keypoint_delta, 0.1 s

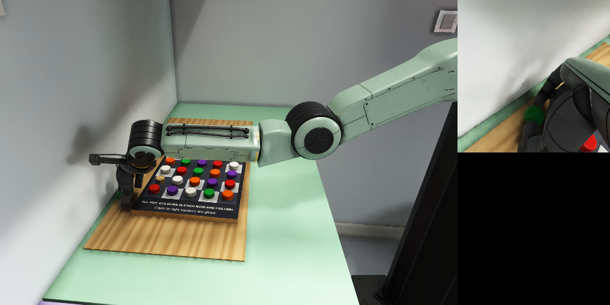R -276 507 664, -23 97 -8, -33 0 94, 13, tips 22 33 129, 23 78 131, 8 52 84, -13 49 75. Base. Camera 527, 0 48 88, 100 -1 0

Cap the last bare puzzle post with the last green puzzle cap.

R500495501500500503503500495t500501499i500498499m500500499r500500499 B500500500
